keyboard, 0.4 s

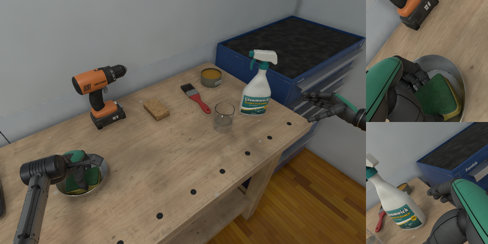R 421 496 581, -91 34 23, 19 -14 97, 96, tips 15 -12 123, 21 104 125, 4 106 125, -13 107 122, -28 105 102. L -309 585 371, 1 100 1, 23 0 -97, 49, tips 16 -11 125, 21 -74 126, 4 -74 125, -13 -70 122, -28 -70 110. Camera 615, -1 70 72, 100 2 0

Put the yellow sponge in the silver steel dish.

L> z27 thumb -1 13 -1 index 0 -17 0 middle 0 -16 0 ring 1 -24 -1 little 0 -20 -3
